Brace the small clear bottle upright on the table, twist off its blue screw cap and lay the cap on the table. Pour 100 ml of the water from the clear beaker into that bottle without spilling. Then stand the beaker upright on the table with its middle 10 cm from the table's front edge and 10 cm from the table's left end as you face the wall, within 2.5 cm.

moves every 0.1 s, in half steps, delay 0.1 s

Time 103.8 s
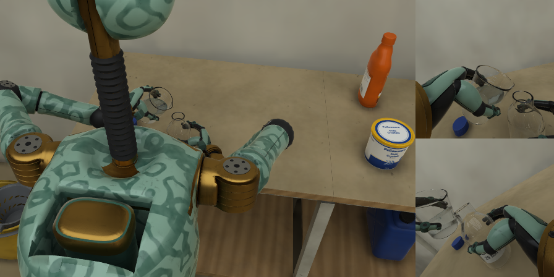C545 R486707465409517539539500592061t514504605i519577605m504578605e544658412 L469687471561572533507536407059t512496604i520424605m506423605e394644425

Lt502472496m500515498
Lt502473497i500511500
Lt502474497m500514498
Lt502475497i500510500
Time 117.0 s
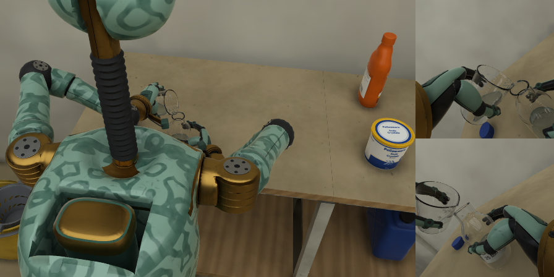C545 R486707465409517539539500592061t514504605i519577605m504578605e544658412 L471686471519586547494549413059t512496604i520423605m505424606e411636432

Lt502473496i500512500m500515498
Lt502469495i499514500m500516497
Lt502466494i499515500m499518497
Lt502468494i499514500m499517497
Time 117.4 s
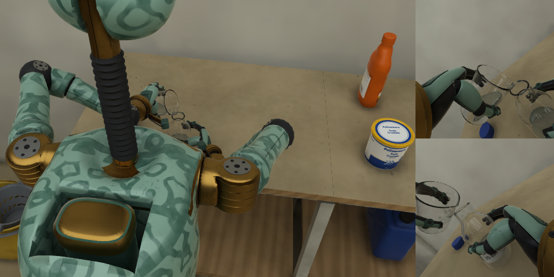C545 R486707465409517539539500592061t514504605i519577605m504578605e544658412 L471686471519586547494549413059t512495604i520424605m506424606e411636432

Lt502470495i499512500m499516497
Lt502472496m500515498
Lt502475497i500510500m500513498
Lt501478498i500509501m500512499
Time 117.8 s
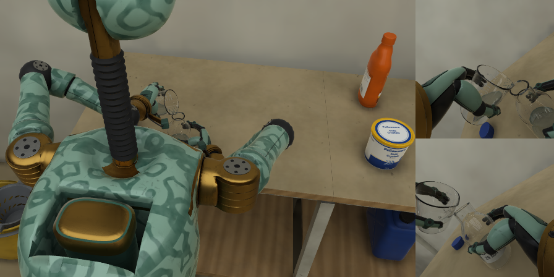C545 R486707465409517539539500592061t514504605i519577605m504578605e544658412 L471686471519586547494549413059t512495604i520424605m505424606e411636432

Lt501480499i500507501m500511499
Lt501482499m499510499
Lt501480499m499511499
Lt502473497i499512500m499514498
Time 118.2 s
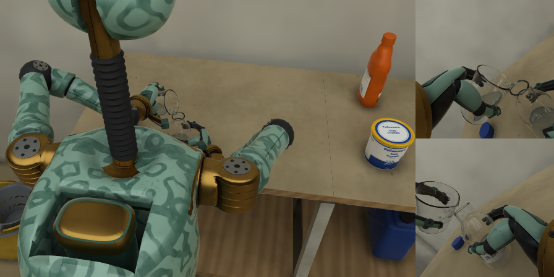C545 R486707465409517539539500592061t514504605i519577605m504578605e544658412 L471686471519586547494549413060t512496604i520423605m506424606e411636432

Lt502467494i499515500m500517497
Lt503463492i499517499m500520496
Lt502465493i499515500m500519497
Lt502467494i499514500m499518497
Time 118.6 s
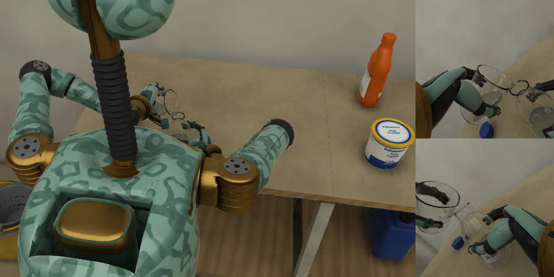C545 R486707465409517539539500592061t514504605i519577605m504578605e544658412 L471686471519586547494549413058t513495604i520424605m506424605e411636432

Lt502471496i500512501m499516498
Lt501475497i500510501m499513498
Lt501479498i500509501m500512499
hold
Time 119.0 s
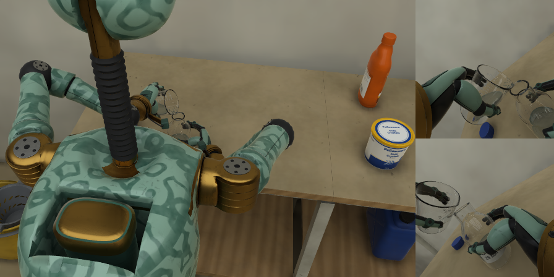C545 R486707465409517539539500592061t514504605i519577605m504578605e544658412 L471686471519586547494549413059t513495604i520423605m505424606e411636432

Lt501477497m500513498
Lt501474497i499512500m500515498
Lt501471496i499514500m499516498
Li499513500
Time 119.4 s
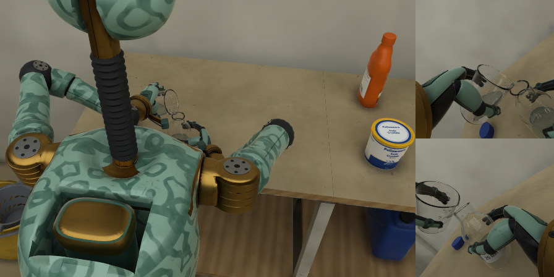C545 R486707465409517539539500592061t514504605i519577605m504578605e544658412 L471686471519586547494549413059t512495604i520423605m506423606e411636432

Lt502473496i500512500
Lt502474497i500511501m500514498
Lt502475497i500510500
Lt501477497m500513498
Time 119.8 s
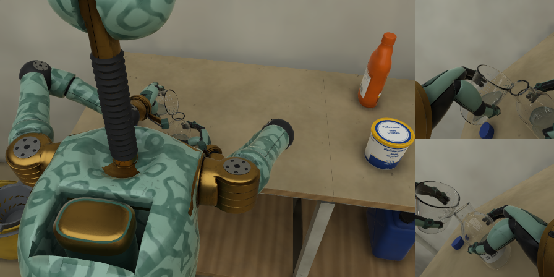C545 R486707465409517539539500592061t514504605i519577605m504578605e544658412 L471686471519586547494549413059t512495604i520424605m505424606e411636432

Lt501476497
Lt501477498i499509501
Lt501479499i499508501m499511499
Lt501480499i499507501
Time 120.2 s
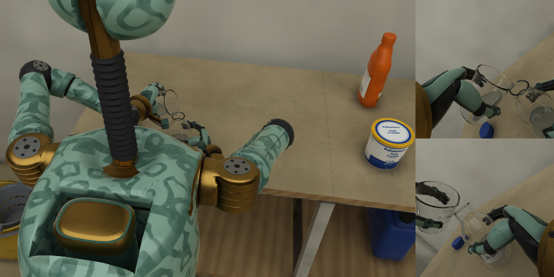C545 R486707465409517539539500592061t514504605i519577605m504578605e544658412 L471686471519586547494549413059t512495604i520424605m506424606e411636432

Lt501478498i500509500
Lt502472496i500512500m500514498
Lt503466494i499515500m500518497
Lt502467494i499514500m500517497
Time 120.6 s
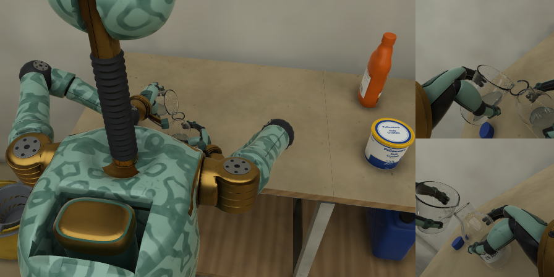C545 R486707465409517539539500592061t514504605i519577605m504578605e544658412 L471686471519586547494549413059t512495604i520424605m505424606e411636432

Lt502469495i499513500m500516497
Lt502472496i500512501m500515498
Lt502475497i500510501m499514498
Lt501478498i500509501m499512499
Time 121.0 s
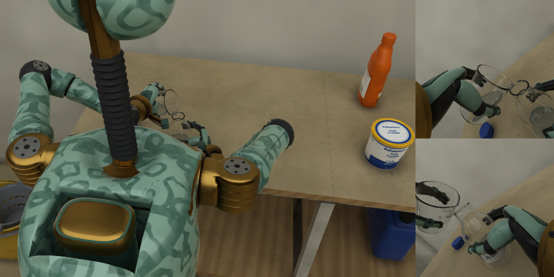C545 R486707465409517539539500592061t514504605i519577605m504578605e544658412 L471686471519586547494549413058t512495604i520424605m506424606e411636432

hold
Lt501475497i499511500m500513498
Lt502472496i499513500m500515498
Lt502471495m500516497
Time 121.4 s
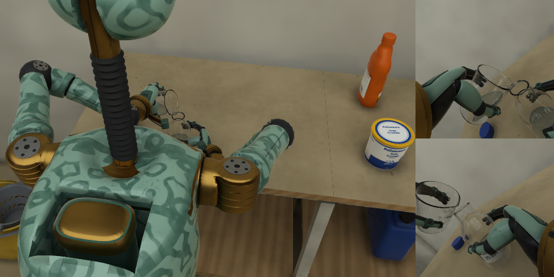C545 R486707465409517539539500592061t514504605i519577605m504578605e544658412 L471686471519586547494549413059t512495604i520423605m505424606e411636432

Lt502472496
Lt502474497i499511501m499514498
Lt502475497i499510500m499513498
Lt501477498i499509501m499512499
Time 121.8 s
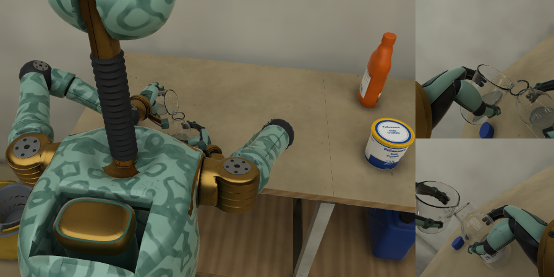C545 R486707465409517539539500592061t514504605i519577605m504578605e544658412 L471686471519586547494549413059t512495604i520424605m506424606e411636432

hold
Lt501478498
Lt501475497i500511500m500513498
Lt502470495i500514500m500516497
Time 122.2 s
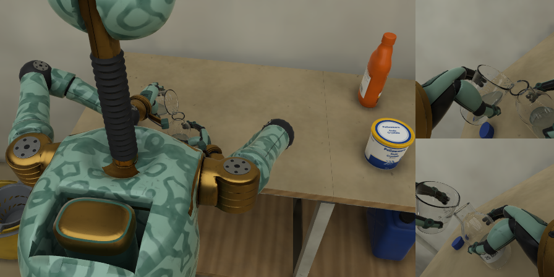C545 R486707465409517539539500592061t514504605i519577605m504578605e544658412 L471686471519586547494549413059t512495604i520423605m505424606e411636432

Lt502469495
Lt502470495i499512500
Lt501473496i499511500m500514498
Lt501474497i499510500
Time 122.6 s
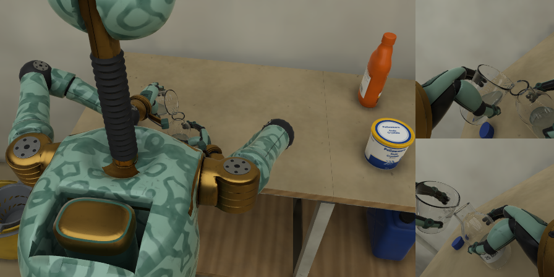C545 R486707465409517539539500592061t514504605i519577605m504578605e544658412 L471686471519586547494549413058t513495604i520424605m505424605e411636432

Lt501477498i500509501m500512499
Lt501480499i500508501m500511499
Lt501482499i500507501m500510499
Lt501480498i499508500
